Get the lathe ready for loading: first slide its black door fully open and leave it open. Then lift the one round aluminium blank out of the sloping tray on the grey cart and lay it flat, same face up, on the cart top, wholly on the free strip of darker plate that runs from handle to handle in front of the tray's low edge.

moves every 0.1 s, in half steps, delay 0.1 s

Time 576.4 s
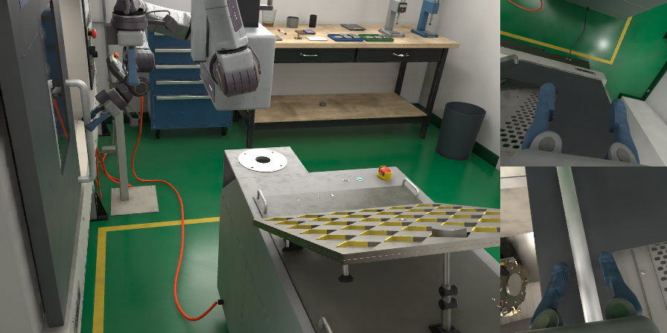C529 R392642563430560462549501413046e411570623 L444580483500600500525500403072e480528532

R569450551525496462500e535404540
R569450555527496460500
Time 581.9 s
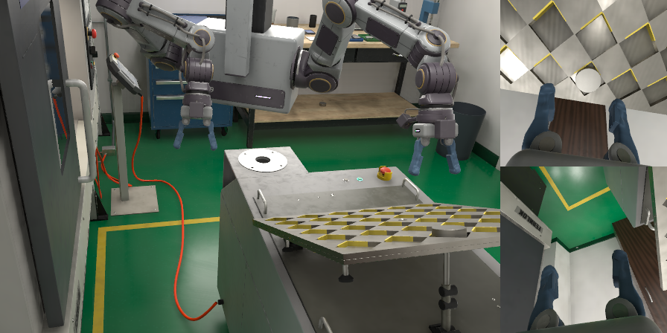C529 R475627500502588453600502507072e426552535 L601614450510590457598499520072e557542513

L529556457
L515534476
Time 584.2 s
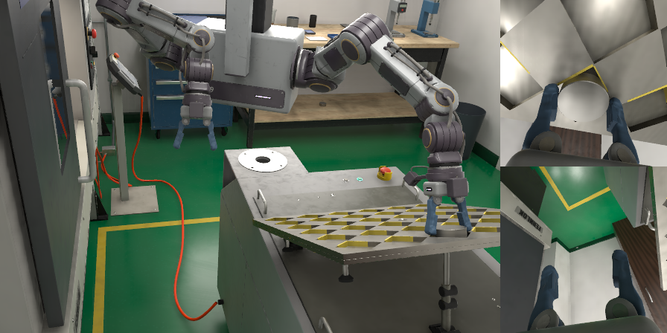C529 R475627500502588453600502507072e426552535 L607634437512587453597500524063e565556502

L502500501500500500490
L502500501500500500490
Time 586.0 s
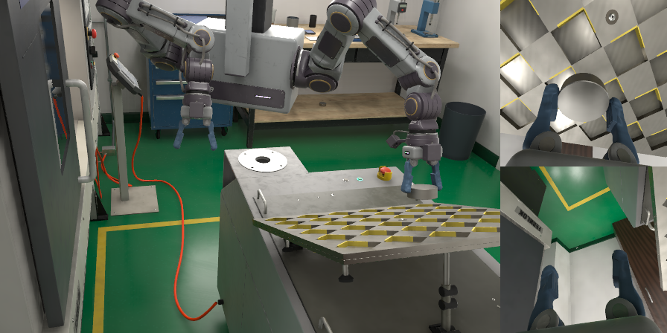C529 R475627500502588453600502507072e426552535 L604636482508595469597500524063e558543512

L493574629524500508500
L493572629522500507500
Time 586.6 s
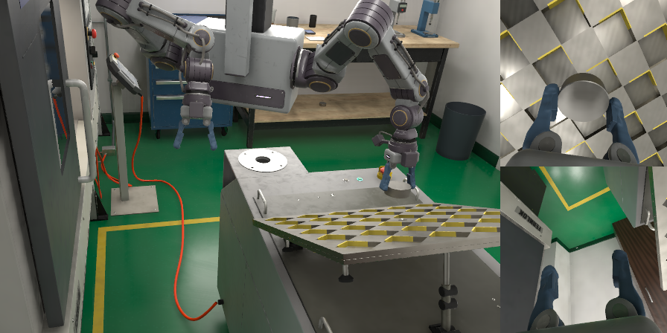C529 R475627500502588453600502507072e426552535 L604654515503599488597500524063e570551507

L497570634522500507500
L499572633521500505500
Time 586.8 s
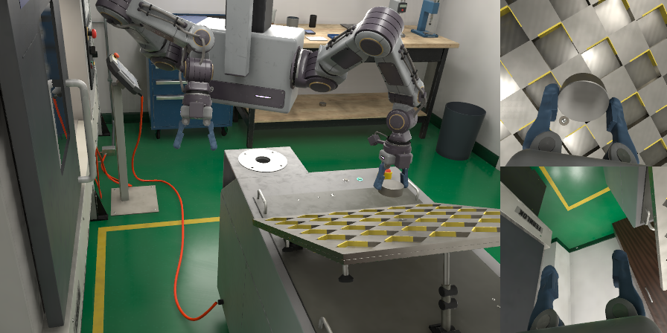C529 R475627500502588453600502507072e426552535 L603659523501600492597500524063e577556506

L499568630516500505500
L496564628
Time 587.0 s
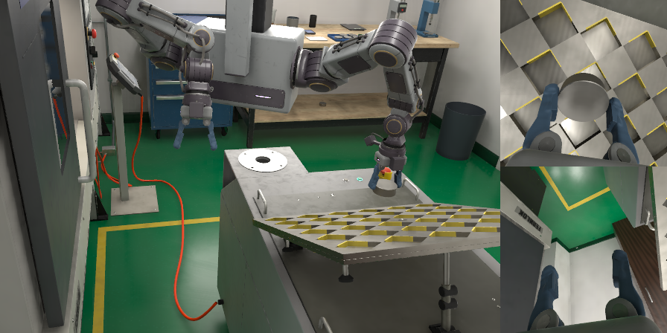C529 R475627500502588453600502507072e426552535 L604667537500600499597501524063e586562507

L495560625
L497560626
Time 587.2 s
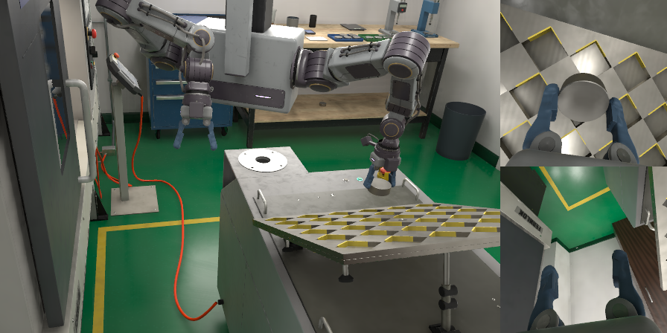C529 R475627500502588453600502507072e426552535 L603672548499600499597501524063e597569511

L499562628
L497566629
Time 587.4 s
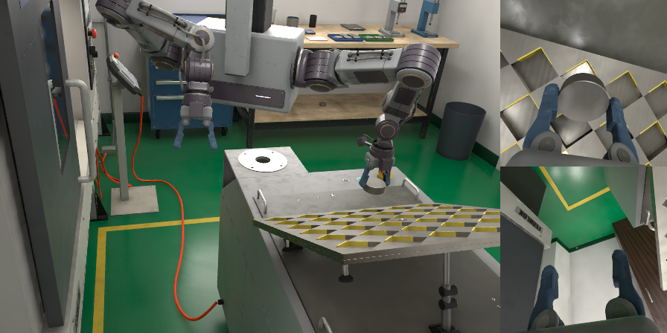C529 R475627500502588453600502507072e426552535 L603676556499600499597501524063e606576519

L497570626
L496572624
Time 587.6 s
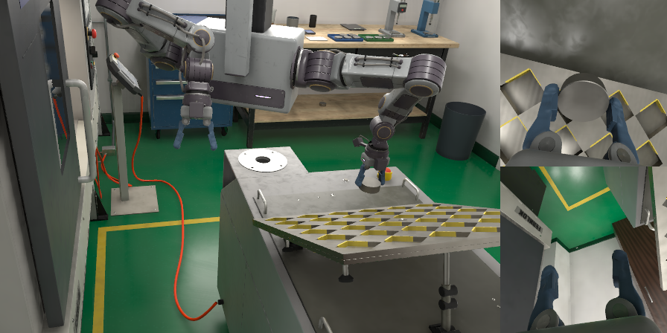C529 R475627500502588453600502507072e426552535 L603683567499600499597501524063e614584529

L496580614
L497588602
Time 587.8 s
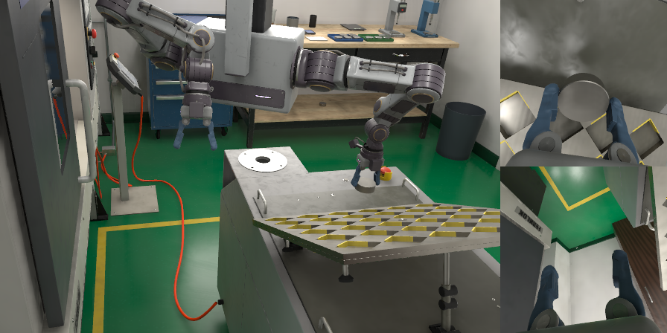C529 R475627500502588453600502507072e426552535 L603689577499600499597501524063e618592540

L499594576
L500590547
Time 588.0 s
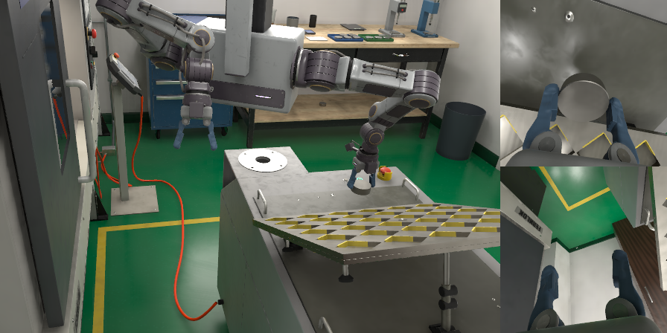C529 R475627500502588453600502507072e426552535 L603698585499600499597501524063e619599550

L500574520
L501554506
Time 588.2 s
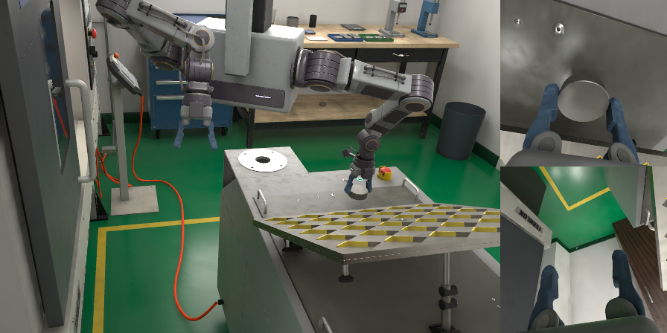C529 R475627500502588453600502507072e426552535 L603705588499600499597501524063e619603555

L501530498
hold
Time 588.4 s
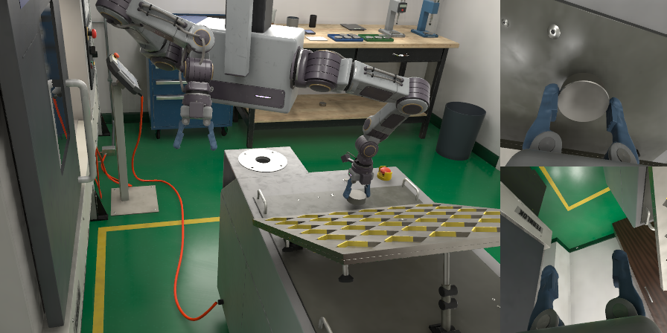C529 R475627500502588453600502507072e426552535 L603709588499600500597501524063e618605557

hold
hold
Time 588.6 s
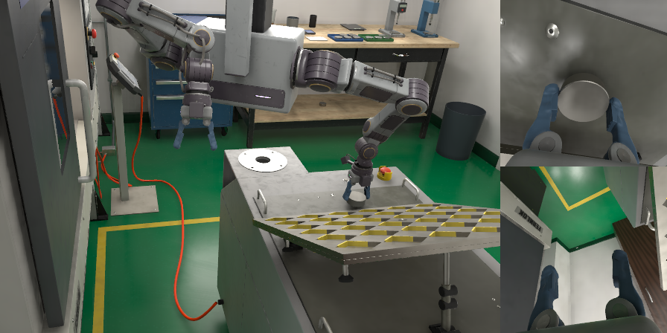C529 R475627500502588453600502507072e426552535 L603709588500600500597500524063e618605557

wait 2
L500502500
L500504500
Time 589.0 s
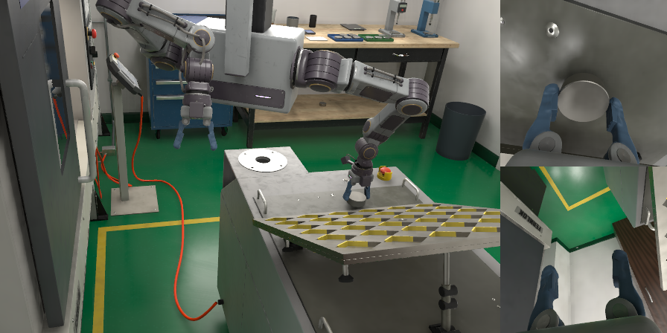C529 R475627500502588453600502507072e426552535 L603709587500600500597500524063e618605557

L500508500
L501508498
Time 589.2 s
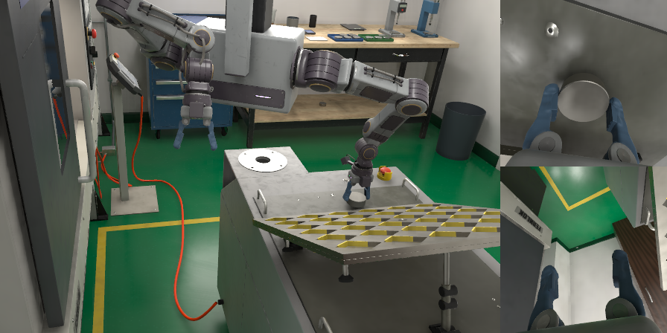C529 R475627500502588453600502507072e426552535 L603710588500600500597500524063e618606557

L500510500
L500510500
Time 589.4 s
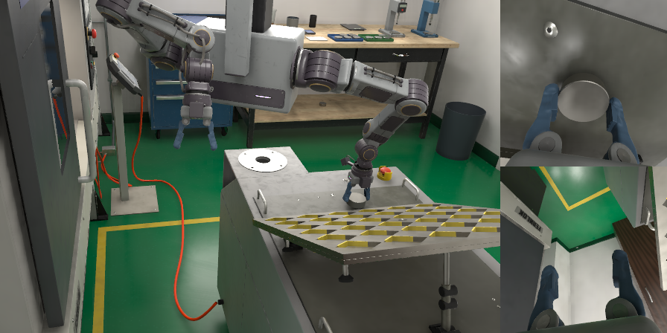C529 R475627500502588453600502507072e426552535 L603711587500600500597501524063e618606558

L500510500
L503510500
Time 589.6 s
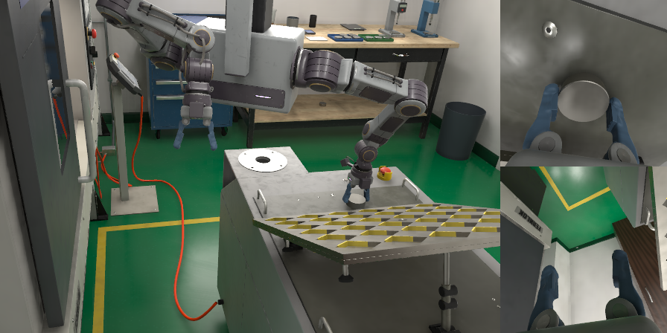C529 R475627500502588453600502507072e426552535 L603711587500600500597500524063e618607558

L500498500
hold
hold
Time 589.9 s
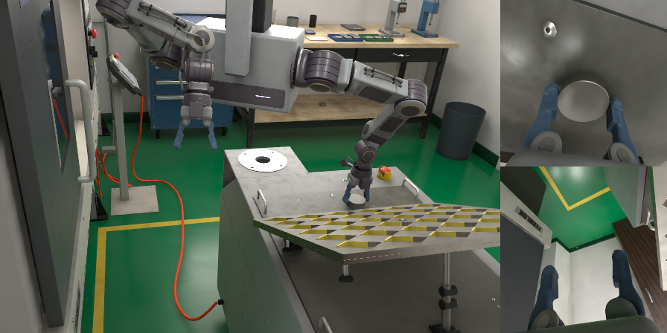C529 R475628500502588453600502507072e426552535 L603711587500600500597501524063e618607558

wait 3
L503500500500500500514
hold
hold
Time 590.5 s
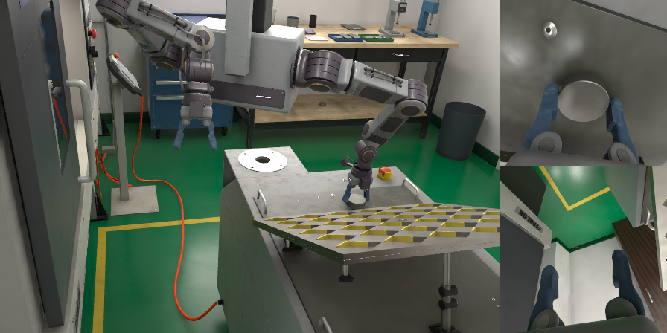C529 R475627500502588453600502507072e426552535 L603711587499600500597501524063e618607558

hold
hold
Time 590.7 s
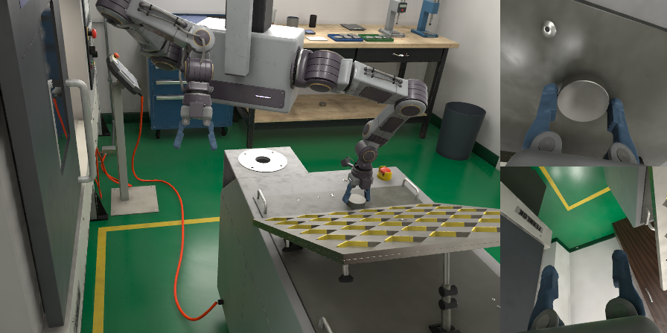C529 R475627500502588453600502507072e426552535 L603711587500600500597501524072e618607558

hold
L500496500
L499482502
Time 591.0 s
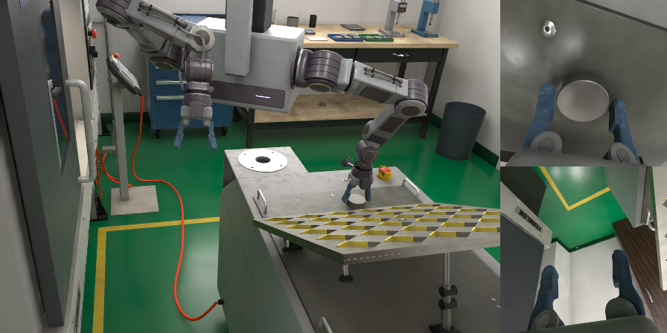C529 R475627500502588453600502507072e426552535 L603711587500600500597501524072e618607558

L499460502
L502432501
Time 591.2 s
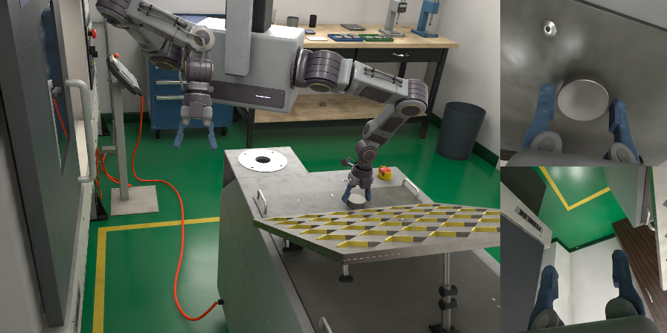C529 R475627500502588453600502507072e426552535 L603709588500600500597500524072e618605557

L503412500
L503398500500500500500
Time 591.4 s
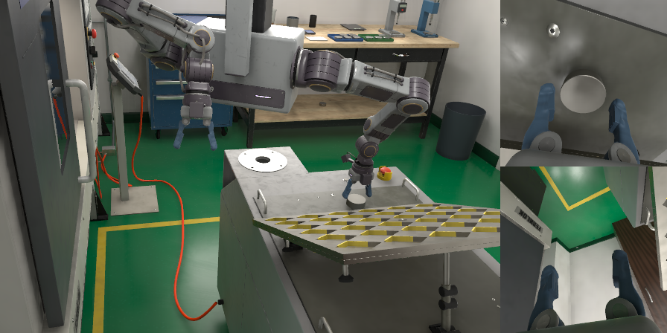C529 R475628500502588453600502507072e426552535 L603704588500600500597500524072e619601553

L501398498
L500414497
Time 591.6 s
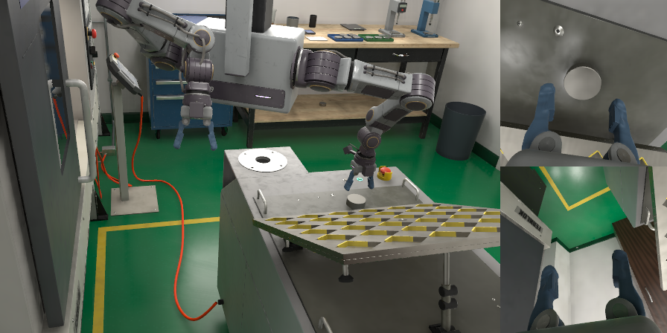C529 R475628500502588453600502507072e426552535 L604695588500600500597500524072e619597549

L500438497
L498464499
